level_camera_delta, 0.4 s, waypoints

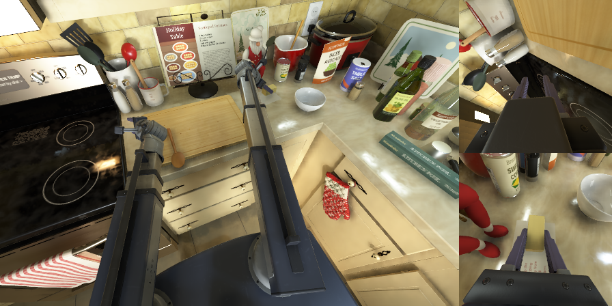R 208 617 886, 62 69 37, 51 0 -86, 33. L -401 558 562, -68 44 59, 1 81 -59, 32. Camera 662, 0 80 60, 100 0 0

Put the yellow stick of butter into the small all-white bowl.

R499483501500500500497 L500483500
